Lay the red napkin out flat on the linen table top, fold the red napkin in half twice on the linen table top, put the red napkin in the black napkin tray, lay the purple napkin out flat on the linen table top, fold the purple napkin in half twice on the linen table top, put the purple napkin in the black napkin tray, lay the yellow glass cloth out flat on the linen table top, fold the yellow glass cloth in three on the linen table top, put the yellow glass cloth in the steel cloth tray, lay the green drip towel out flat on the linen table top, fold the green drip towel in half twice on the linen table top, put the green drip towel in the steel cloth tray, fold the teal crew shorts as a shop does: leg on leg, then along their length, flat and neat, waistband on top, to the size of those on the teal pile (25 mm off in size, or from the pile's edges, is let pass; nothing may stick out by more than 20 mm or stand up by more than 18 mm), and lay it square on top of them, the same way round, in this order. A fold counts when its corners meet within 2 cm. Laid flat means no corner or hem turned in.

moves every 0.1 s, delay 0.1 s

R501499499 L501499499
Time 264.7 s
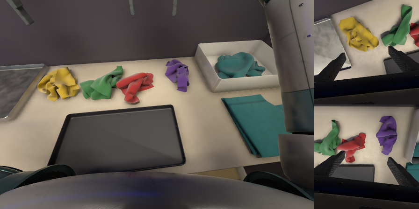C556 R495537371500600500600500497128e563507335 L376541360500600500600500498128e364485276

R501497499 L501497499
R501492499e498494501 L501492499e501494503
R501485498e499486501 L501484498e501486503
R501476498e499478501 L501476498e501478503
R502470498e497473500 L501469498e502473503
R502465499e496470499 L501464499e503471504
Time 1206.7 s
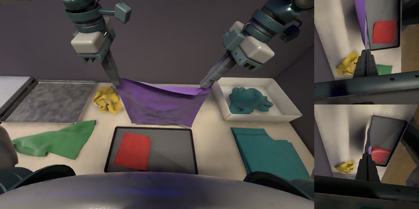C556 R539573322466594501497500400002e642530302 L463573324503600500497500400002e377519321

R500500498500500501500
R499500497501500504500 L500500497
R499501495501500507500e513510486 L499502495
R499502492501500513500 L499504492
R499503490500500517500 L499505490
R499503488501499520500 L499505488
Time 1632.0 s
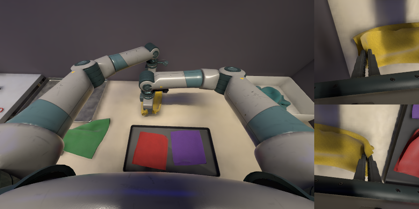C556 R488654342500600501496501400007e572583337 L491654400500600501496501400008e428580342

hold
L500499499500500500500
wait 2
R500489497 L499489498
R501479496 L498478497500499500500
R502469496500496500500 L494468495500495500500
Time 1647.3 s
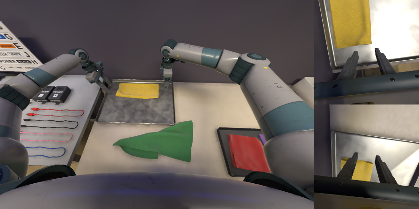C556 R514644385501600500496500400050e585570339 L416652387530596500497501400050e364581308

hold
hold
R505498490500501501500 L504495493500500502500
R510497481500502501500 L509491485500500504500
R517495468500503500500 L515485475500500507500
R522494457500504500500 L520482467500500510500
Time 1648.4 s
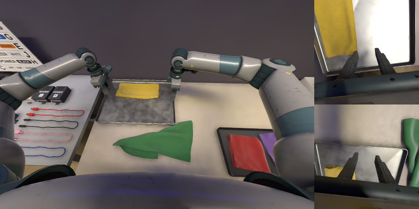C556 R524642362500600501488501401050e602571333 L427645370512599501497501400050e360578306

R520503445499507500500 L531499459500500507500
R519504444499508500500 L532500458500500506500
R518505445499508500500 L532501459500500506500
R515505452499507500500 L529502464499500505500
R511504462499505500500 L523502472
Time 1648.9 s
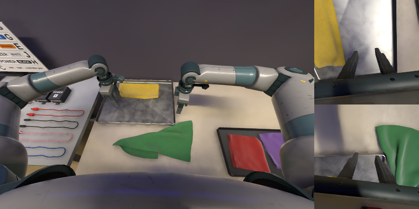C556 R532644340500600501478501403050e615574325 L439645353502600501497501400050e363579310

R506503477 L515502482499500502500
R503501488
hold
hold
hold
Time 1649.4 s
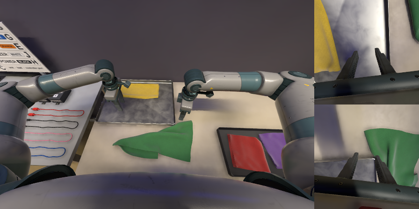C556 R534645332500600500474500403050e618576322 L444646348500600500497500400050e367581312

B499500500
B493500500
B480500500
B466500500
B454500500
B446500500
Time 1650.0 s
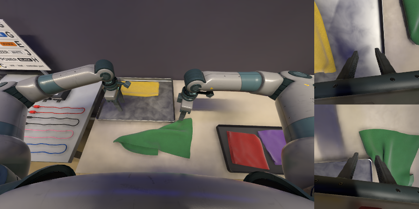C556 R534645331500600499474499403050e618576320 L444646346500600500497500400050e367581310

B440500500
B439500500
B442500500
B449500500
B458500500
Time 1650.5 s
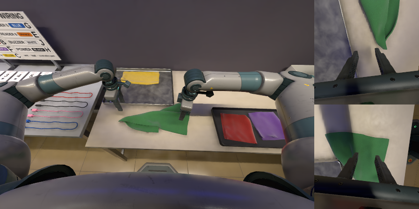C556 R534645333500600500475500403050e618576323 L444646348500600500497500400050e367581313

B469500500
B483500500
hold
hold
hold
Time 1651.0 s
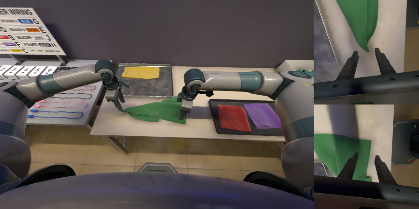C555 R534645334500600500475500403050e618577324 L444646349500600500497500400050e367582314

hold
hold
hold
hold
hold
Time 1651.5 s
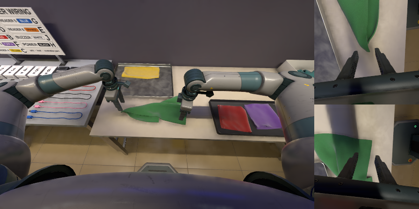C556 R534645332500600500475500403050e618576323 L444646348500600500497500400050e367581313

R500502500 L501500497504500500503
R500504499500499500504 L502501494508500500494
R499507499 L502503490514500500500
R499510500501499500500 L503506489518500499494
R498513501501499500500 L504508489521500499500
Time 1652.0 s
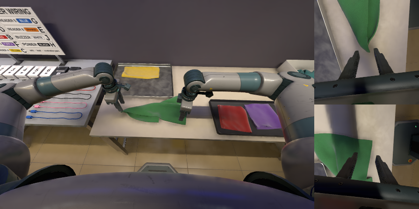C556 R534646332500600500475500403054e618577322 L445646346500600508497508400044e366582310

R498515501 L504509490522501499496
R499516500501498500500 L505511492523501499500
R500517500 L504512494523501499496
R500517500501499500503 L503513495523500499500
R500518499 L503513497523500499496
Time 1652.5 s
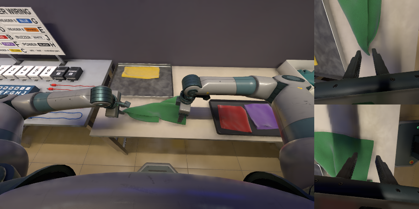C556 R534653333500600501477501403054e617581322 L446651343501593538497538408032e362589303

R500519499 L503515498523500499500
R500520498500500500496 L502517499522500499500
R500517499 L502516499519500499500
R501514499 L501513500515500499500
R501508500 L501507500510500499500
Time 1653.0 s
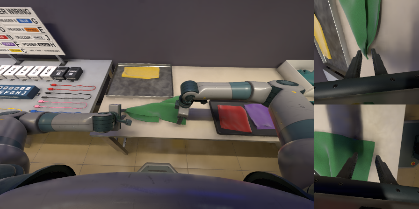C556 R533661333500600501477501403053e617586321 L447658343502577564497564423028e361601293

L500503500505500500503
hold
L501499499501500500495
hold
hold
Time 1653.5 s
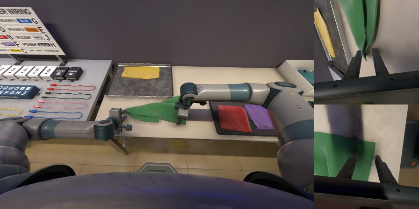C556 R534663333501600501477501403053e617587320 L447660343502571571498571429027e361604290

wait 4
L500500499
hold
hold
R500501498 L497498500
R500502498501500500504 L493497501500500500503
R499504498 L489496504
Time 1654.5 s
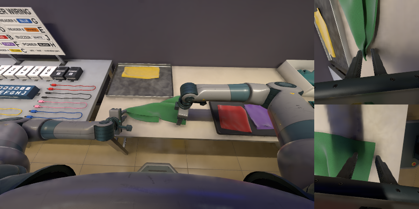C556 R534663333501600501477501403054e617587320 L446660343502571571498571429026e361604290

R499504498501500500497 L486496506500501500496
R499506499 L487497509
R500506499 L491498510
R500506499 L495501510e498492504
R501505499 L498503509
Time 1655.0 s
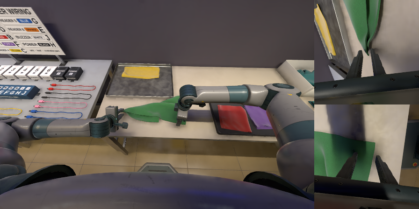C556 R533665333501600502477502403054e616588320 L442659346503571571497571429023e357600288

R501504499 L500506508
R501504499 L501506506
L501506505500500500503
L500505503
L500503502500500500497
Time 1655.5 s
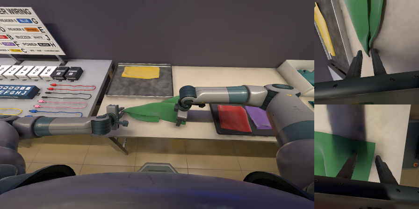C556 R533666333501600503477503403054e616589320 L441661350503571571497571429026e357599289

hold
hold
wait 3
R501503500499499500494
R501503500499499500487
R501503501
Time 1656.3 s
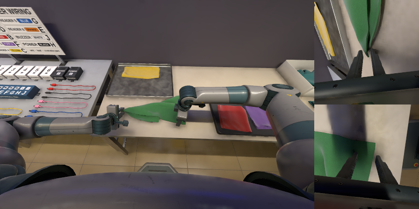C556 R533666334501600503477503403049e616589320 L441662350503571571497571429022e357599289

R501504501499500501490
R502504503499500501490
R502503503499500500495 L501499499
R503504504499500500500
R503504504499500500493 L501500499500500500495
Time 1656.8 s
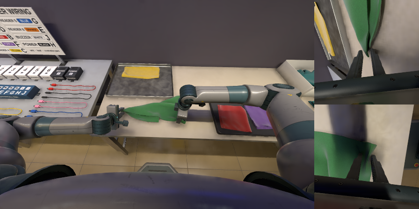C556 R533666335500600503478503403026e616589320 L441662350503571571497571429022e357599289

R503504504
R503503503499500500495 L501499500500500500495
R503504504
R502504504499500500494 L500498501500500500495
R502504505
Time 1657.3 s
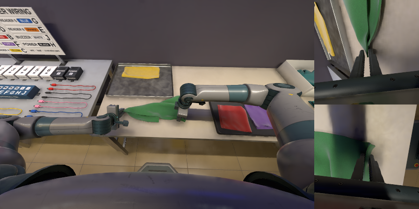C556 R534666337500600503478503402014e617588320 L441662350503571571497571429013e357599289

R502504505 L500498500500500500495
R503504505
R503504505 L501499501
L501499501
hold
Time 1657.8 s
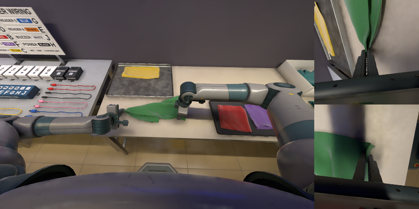C556 R534666339500600502478502402009e617588320 L441662350503571571497571429003e357599289

hold
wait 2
R501500500 L501496500499500500500
R500495501501500500500 L501492500497500500500
R498487501 L502486500495500501500
R498478501501499500500e499486506 L502480500492500501500
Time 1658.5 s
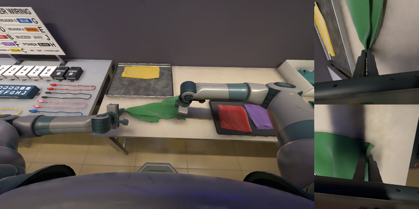C556 R534665339500600502478502402009e617587320 L441661351503572570498570428003e357598290

R498468502502498500500 L502473500490500501500
R500461504502497500500 L502468500487499501500
R502457507502496500500 L503463501486500500500
R503454509502496500500 L504459502485500500500
R504453511502496500500 L505458503486500501500
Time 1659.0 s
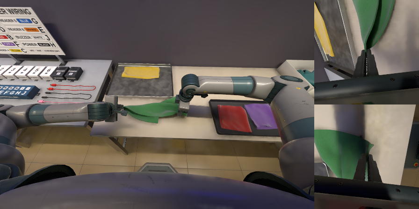C556 R534653341500600505481505402007e617580322 L442651351502581559497559419003e358590296

R505453511502496500500 L506458504486500501500
R505453511502496499500 L507458504487500501500
R506453511502496499500 L507457504487500501500e511468527
R506453511502496499500e503468504 L508456504487500501500
R508453511502496500500 L508455505488500500500
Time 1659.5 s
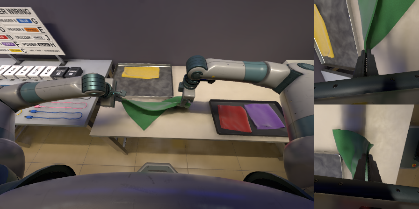C556 R535634346500600508487508401007e619568324 L444634353501591542497542409003e360578307

R509454512502496500500 L510454505489500500500
R511455513502496500500 L510454506490500500500
R512456513501496499500 L511454506490500501500
R512455514501496499500 L511455507490500501500
R512455513501496499500 L512455508491500501500e520469522
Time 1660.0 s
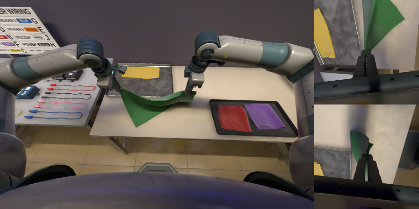C556 R539615351500599511492511401007e621556324 L448615356501596527497527404003e366566316

R512454513502497499500 L512454509492500500500e518462519
R512454513 L512454510494500500500e517456517
R513454514 L512454511496500500500e515452512
R513454515501500500500 L511454513497500500500
R513457514501500500500 L511456514498500500500e516459509
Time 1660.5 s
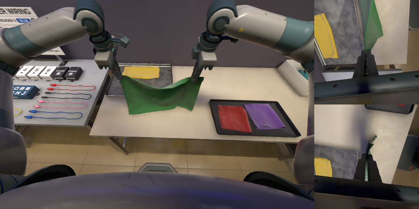C556 R545595358501599512496512401007e623544322 L453595360500599516496516401003e375546325

R510463512 L510462513498500500500e515463507
R508471510e500478497 L508471511
R504482505501500500500 L505482506
hold
R500496500
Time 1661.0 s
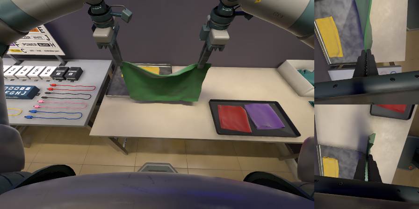C556 R548583362500599513496513401007e623536321 L456582365500599514497514401003e379536326

R500498499
hold
hold
hold
hold
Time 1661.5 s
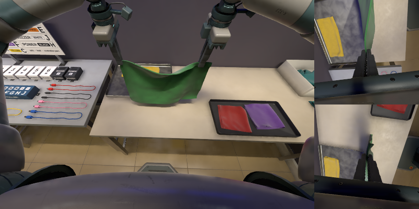C556 R548582362500599514496514401007e624536321 L456582365500599514497514401003e379536326

hold
hold
hold
hold
hold
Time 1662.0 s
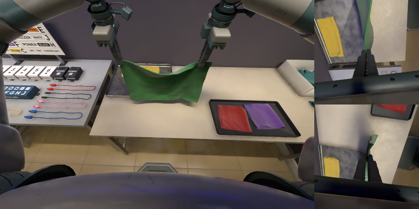C556 R548582362500599514496514401007e624536321 L456582365500599514497514401003e379536326

hold
hold
hold
R500499499
hold
